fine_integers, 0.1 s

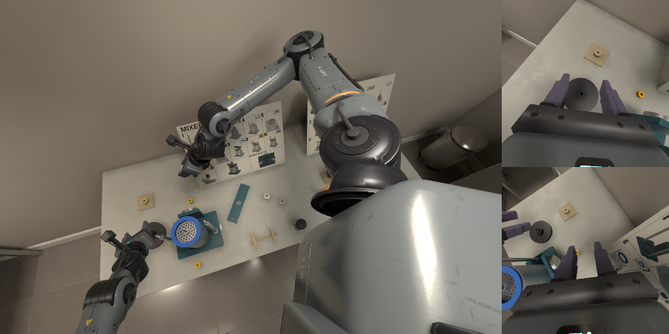R 471 -299 224, 58 8 -81, 13 -99 0, 34. L 592 -68 121, 55 -45 -71, -64 -77 0, 58. Camera 174 -61 849, 10 -43 -90, -97 -22 0
47063,-29947,22409,-29428,-1947,-9576,3370,59179,-6839,12114,25309,-9089,10454,5826

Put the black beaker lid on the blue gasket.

47049,-29920,22400,-29418,-1950,-9579,3370,59002,-6857,8738,25284,-9084,10477,5826
